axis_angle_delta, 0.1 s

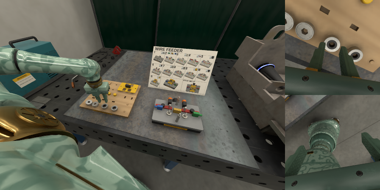R 334 -195 333, 0 0 -100, 0 -100 0, 110. L 325 459 79, 0 0 -100, 59 -81 0, 29. Base. Head 35 44. Camera 146 47 494, 59 41 -70, 57 -82 0

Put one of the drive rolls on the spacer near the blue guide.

right position: 0.0 0.0 0.0
left position: 0.0 0.1 0.0; rotation: 0.00 0.03 -1.00 1.0; gripper: 5.1
base: 0.0 0.0 0.0
